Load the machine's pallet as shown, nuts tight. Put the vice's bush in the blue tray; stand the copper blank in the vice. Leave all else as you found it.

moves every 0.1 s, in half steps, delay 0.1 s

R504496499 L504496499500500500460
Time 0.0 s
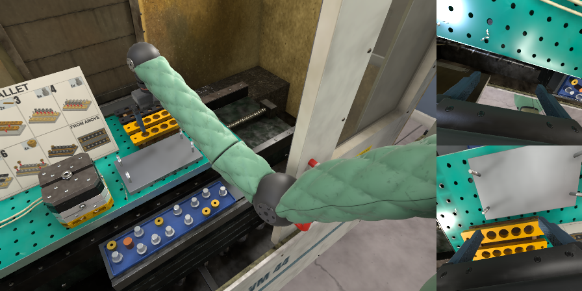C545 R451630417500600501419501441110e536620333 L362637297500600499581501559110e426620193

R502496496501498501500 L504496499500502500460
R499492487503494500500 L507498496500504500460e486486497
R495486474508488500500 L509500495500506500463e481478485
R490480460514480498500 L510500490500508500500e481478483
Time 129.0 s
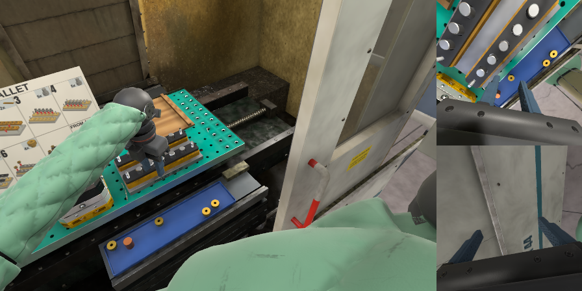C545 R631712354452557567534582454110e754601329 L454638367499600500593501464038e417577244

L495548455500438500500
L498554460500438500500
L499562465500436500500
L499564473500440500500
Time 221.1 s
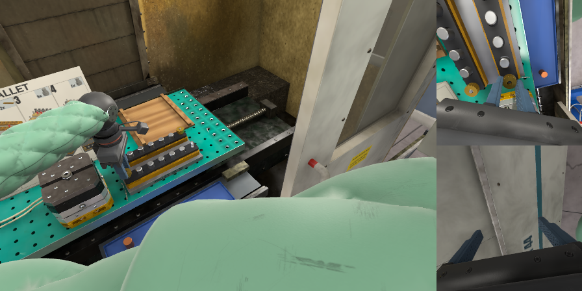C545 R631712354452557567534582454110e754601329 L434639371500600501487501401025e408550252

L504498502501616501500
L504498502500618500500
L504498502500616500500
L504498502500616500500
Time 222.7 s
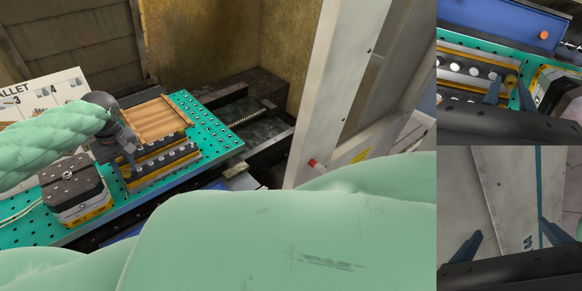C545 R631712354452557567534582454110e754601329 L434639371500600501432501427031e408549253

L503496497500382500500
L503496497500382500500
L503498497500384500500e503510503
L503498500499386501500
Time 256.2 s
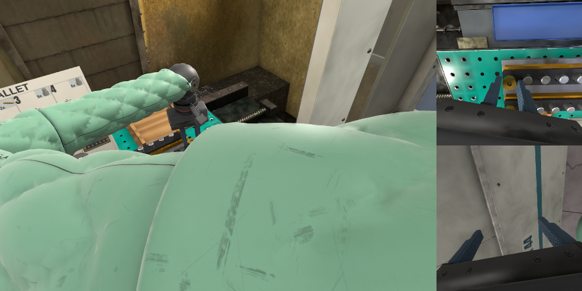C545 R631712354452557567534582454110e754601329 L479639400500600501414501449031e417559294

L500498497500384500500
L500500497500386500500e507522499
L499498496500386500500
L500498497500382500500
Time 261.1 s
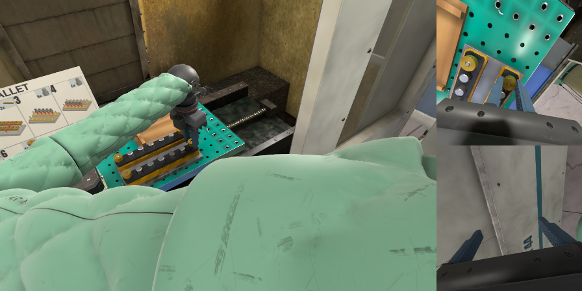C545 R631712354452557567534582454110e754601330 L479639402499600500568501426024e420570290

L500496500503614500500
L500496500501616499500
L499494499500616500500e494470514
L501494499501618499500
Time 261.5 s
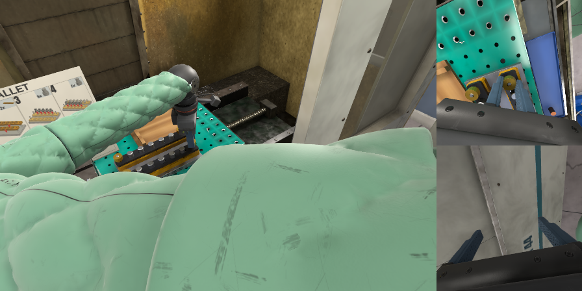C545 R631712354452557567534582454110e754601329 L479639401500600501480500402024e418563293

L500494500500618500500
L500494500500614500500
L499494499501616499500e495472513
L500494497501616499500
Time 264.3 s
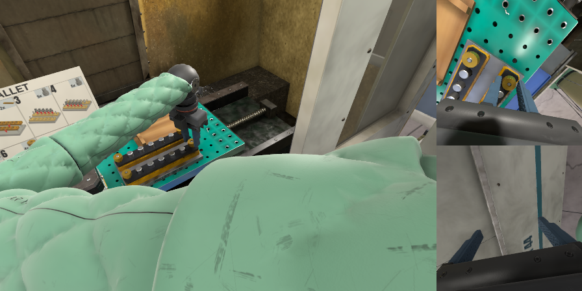C545 R631712354452557567534582454110e754601330 L478639403499600500592501460031e420573289

L500498497500384500500
L499498499500384500500e516532499
L499498499500386500500
L499498499500382500500
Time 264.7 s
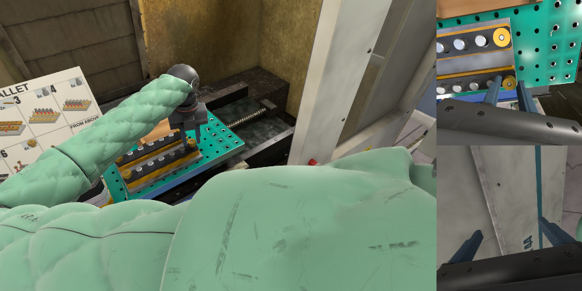C545 R631712354452557567534582454110e754601330 L477639402500600499595501530031e423578288

L502500496500382500500
L500496497501384501500e518534499
L500496497501384501500
L500496497500384500500
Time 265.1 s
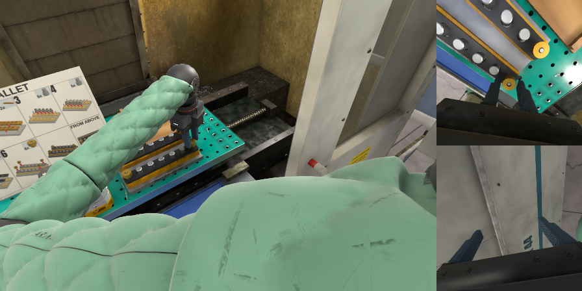C545 R631712354452557567534582454110e754601330 L476639401500600499530501595031e427588286

L502498496500386500500e526540498
L500498497500384500500
L500498497500382500500
L503498497500390500500e530542499
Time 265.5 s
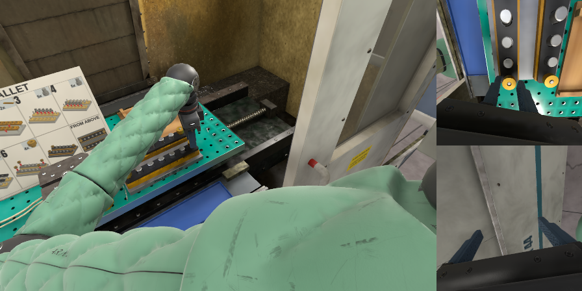C545 R631712354452557567534582454110e754601329 L477639400501600499460501592031e431594285

L502498496500430500500
L500498497501474501500
hold
L500498497500500500469
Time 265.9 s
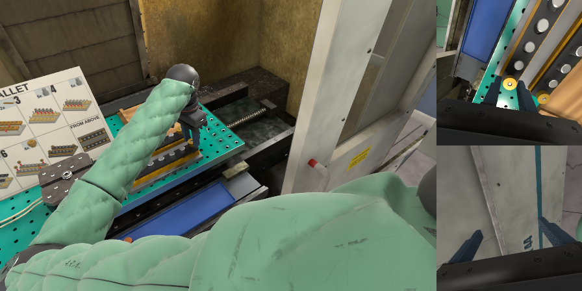C545 R631712354452557567534582454110e754601329 L478639400501600500426501567031e435600284

hold
hold
hold
hold
hold
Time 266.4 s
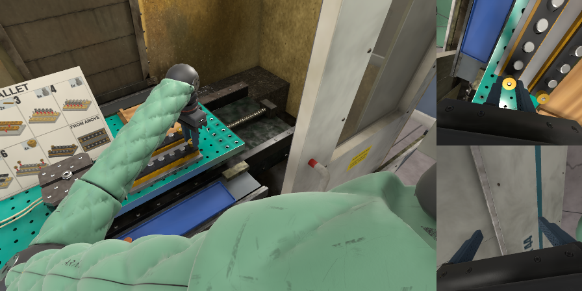C545 R631712354452557567534582454110e754601329 L477639400501600500426501567026e435600284

L500498497500546500500
L500498497500594500500
L500498497500616500500e471454513
L500498497500614500500
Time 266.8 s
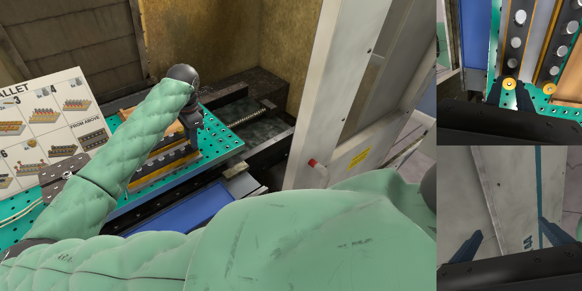C545 R631712354452557567534582454110e754601329 L477639400501600499469501595026e431594285

L500498497500616500500
L500498497500616500500e478460512
L500498497500616500500
L499498499500616500500
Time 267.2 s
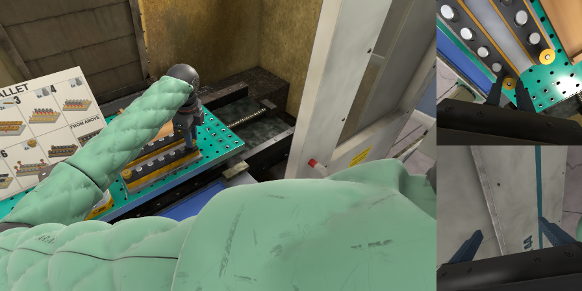C545 R631712354452557567534582454110e754601329 L477639401500600499550501587026e426586286

L499498499500618500500e483462514
L500498500501614501500
L500498500501616501500
L500498500500614500500
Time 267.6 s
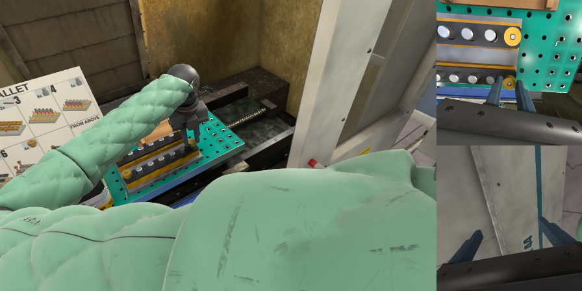C545 R631712354452557567534582454110e754601330 L477639402499600499598501521026e423578288

L500498500500618500500e488466514
L500498500500618500500
L500498500501616499500
L500498500501616499500
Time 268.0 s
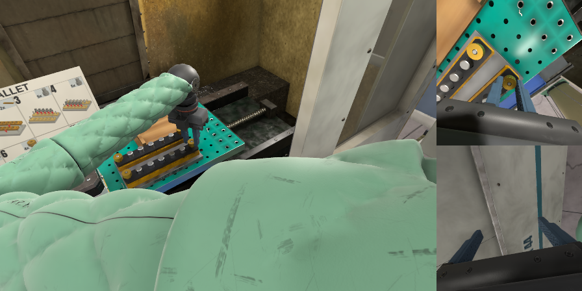C545 R631712354452557567534582454110e754601330 L478639402499600499587501450026e421573290

L500498500500616500500e491468514
L500498500500616500500
L500498500500618500500
L500498500500616500500
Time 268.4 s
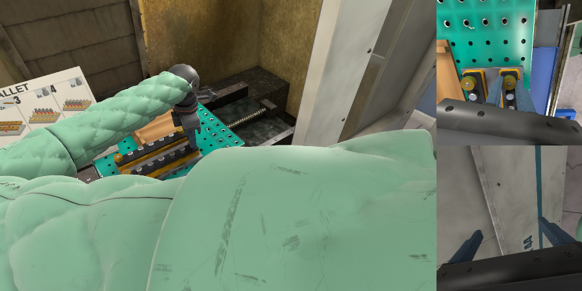C545 R631712354452557567534582454110e754601329 L479639402499600501510501401026e418565292

L500498500500616500500e494474511
L500496500500614500500
L499498499500614500500
L499498499500616500500
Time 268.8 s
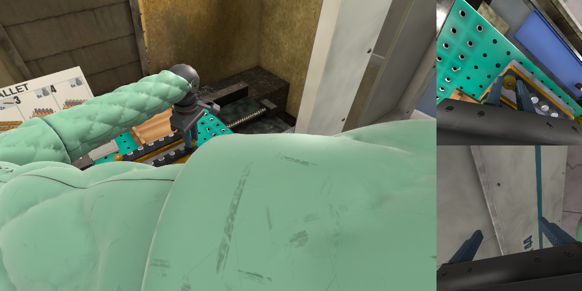C545 R631712354452557567534582454110e754601329 L479639401500600501433501426026e417560294

L499498499500616500500e497474514
L499498499500616500500
L499498499500614500500
L499498499500606500515
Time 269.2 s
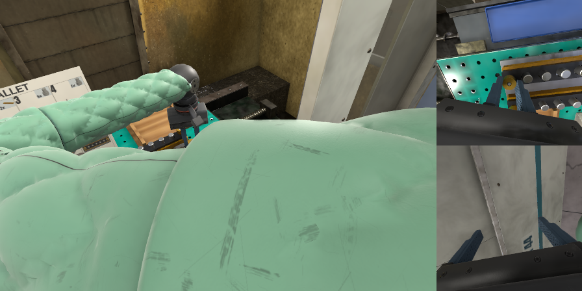C545 R631712354452557567534582454110e754601329 L478639400501600501400501500026e416555295

L499498499500570500505
hold
hold
L500496497
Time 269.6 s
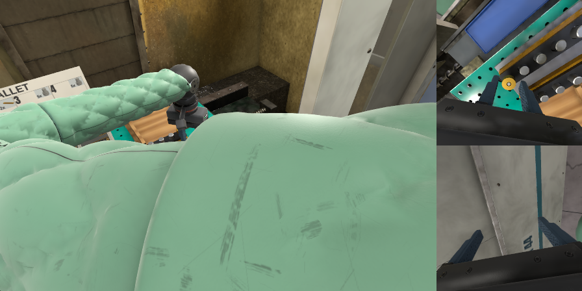C545 R631712354452557567534582454110e754601329 L478639400501600500405501530041e416554296

hold
hold
hold
L500498497500494500500
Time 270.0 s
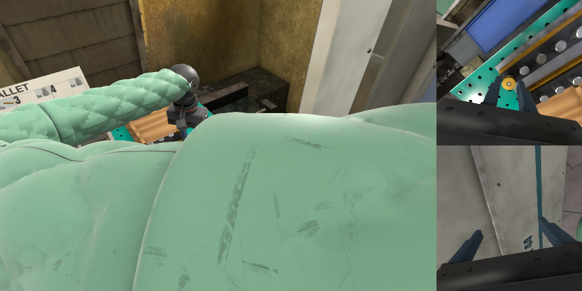C545 R631712354452557567534582454110e754601329 L478639400501600500405501530031e416554296

L500498497500454500500e501506501
L500496497500412500500
L500496497500388500500
L500498497500386500500e506524497
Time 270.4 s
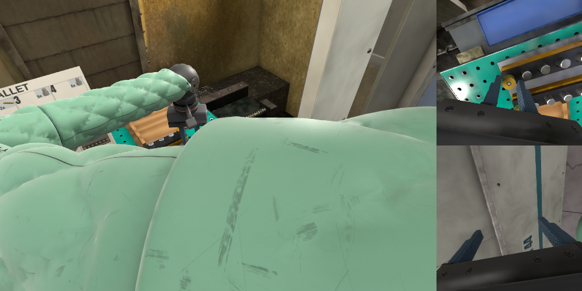C545 R631712354452557567534582454110e754601329 L479639400501600501402501478031e416556295

L500500497500384500500
L499498499501384501500
L500498497500384500500
L500496497500386500500e509524497
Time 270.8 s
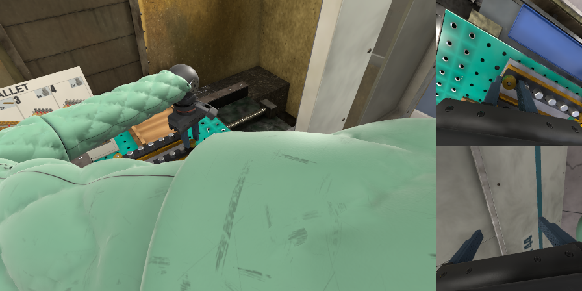C545 R631712354452557567534582454110e754601330 L479639401500600501442501419031e417560293

L500498497500384500500
L500498497500386500500
L500498497500386500500
L500496497500384500500e508524500
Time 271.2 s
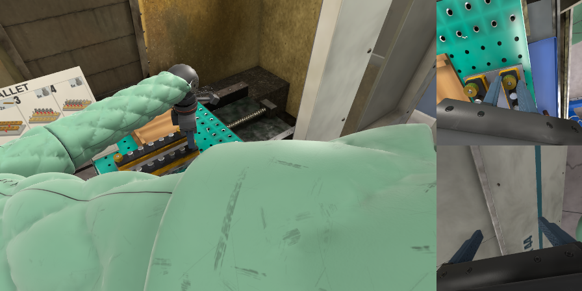C545 R631712354452557567534582454110e754601329 L479639402499600501530501405031e419567291

L500498497500382500500
L500498497500384500500
L500498497500386500500
L500498497500382500500
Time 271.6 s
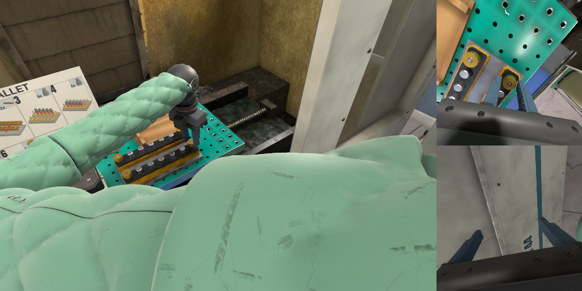C545 R631712354452557567534582454110e754601329 L478639402499600500587501450031e420571290

L501498499500382500500e514530500
L501498499500384500500
L500496500500384500500
L500498497500386500500
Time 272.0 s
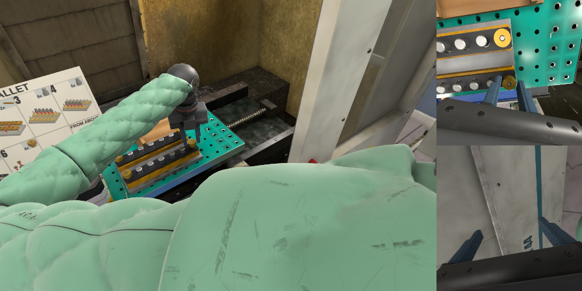C545 R631712354452557567534582454110e754601329 L477639402500600499595501531031e422578288

L500498497500384500500e517534498
L499500496500386500500
L499498496500384500500
L500498497500384500500
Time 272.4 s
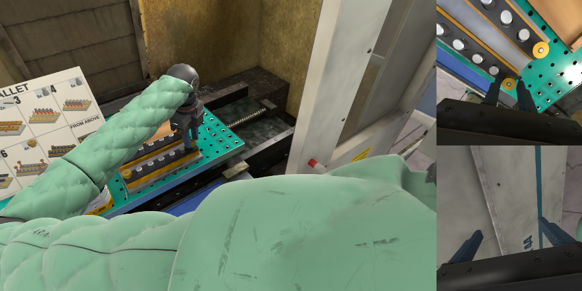C545 R631712354452557567534582454110e754601329 L476639401501600499531501595031e427587286

L501496499500384500500e524538499
L501498499500384500500
L500498497499384501500
L500500497499392501500e527542499
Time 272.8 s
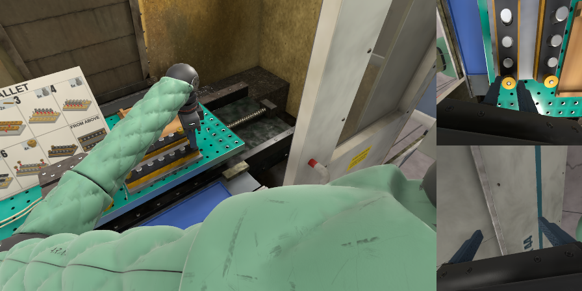C545 R631712354452557567534582454110e754601329 L477639400502600499451502587031e432596285

L500498497501430501500
L497498497501472501500
hold
L500498497500500500469
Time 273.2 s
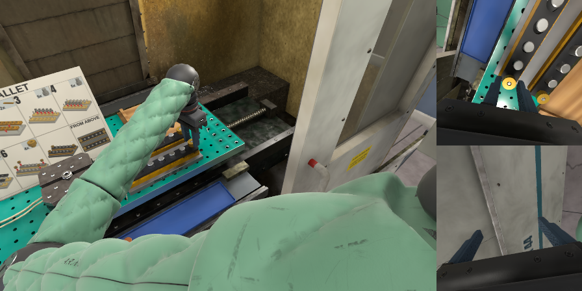C545 R631712354452557567534582454110e754601329 L477639400501600500426501567031e434599284

L500498497
hold
hold
hold
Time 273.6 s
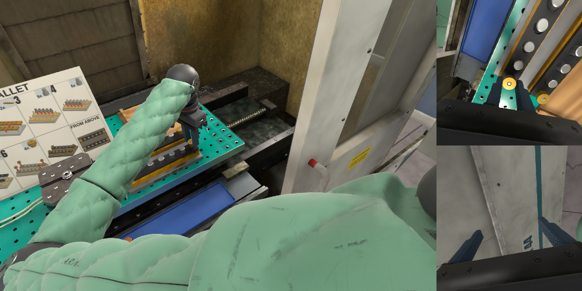C545 R631712354452557567534582454110e754601329 L477639400501600500426501567025e434599284

hold
L500498497500548500500
L500498497500594500500
L500498497500614500500e471454511
L500498497500614500500
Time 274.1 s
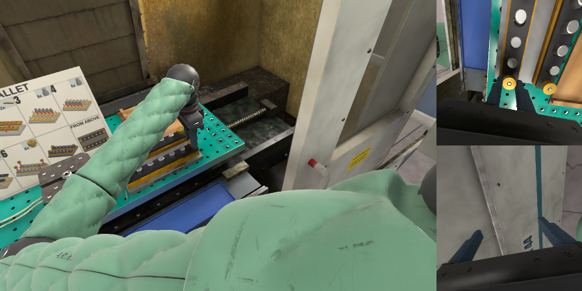C545 R631712354452557567534582454110e754601329 L477639400501600499470501595025e430593285

L500496497500616500500
L499496499500616500500
L499496499500616500500e480458514
L499496499500614500500
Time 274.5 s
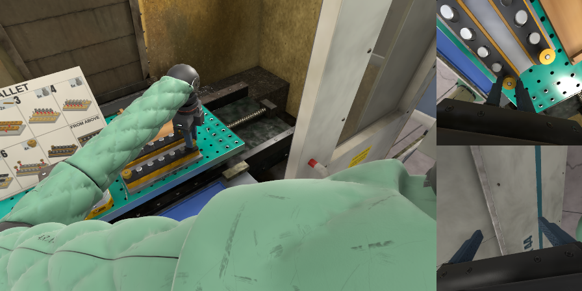C545 R631712354452557567534582454110e754601329 L477639401500600499541501591025e427587286

L499496499500616500500
L499496499500616500500
L499496499500618500500e486464514
L500498500500618500500
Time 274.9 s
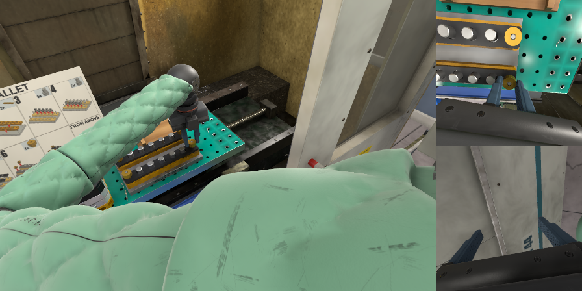C545 R631712354452557567534582454110e754601329 L477639402499600499598501521025e422578288

L500498500501616499500
L499498499501614499500e490468512
L499498499500616500500
L500496500500618500500
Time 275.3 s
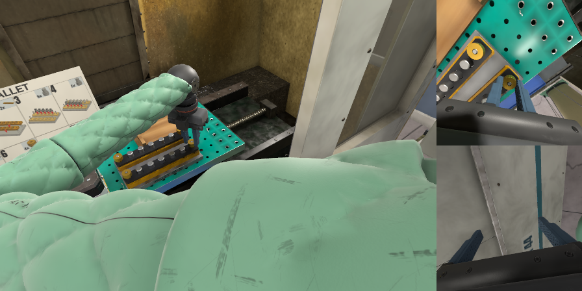C545 R631712354452557567534582454110e754601330 L478639402499600500581501442025e420571290

L500496500500618500500
L500496500500616500500e494472514
L501496499500616500500
L501496499500618500500
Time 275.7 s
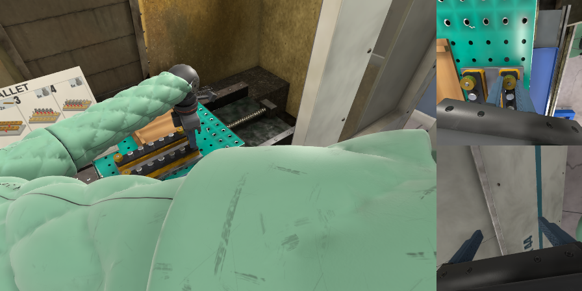C545 R631712354452557567534582454110e754601329 L479639402499600501511501401025e418565292

L501496499500618500500e494472514
L501496499500616500500
L501496499500616500500
L501496499500616500500
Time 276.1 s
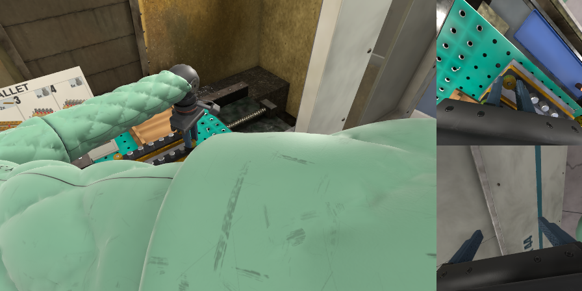C545 R631712354452557567534582454110e754601329 L479639401500600501434501425025e417560294

L501496499500618500500e497474514
L501496499500616500500
L500496497500616500500
L500496497500610500514
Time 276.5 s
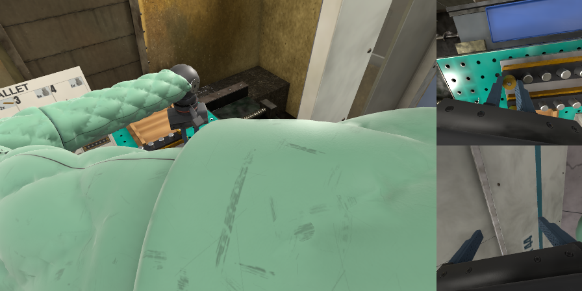C545 R631712354452557567534582454110e754601329 L478639400501600501400501499025e416555296

L500496497500570500506
L499496499500526500500
hold
L500498497500492500500e501498507
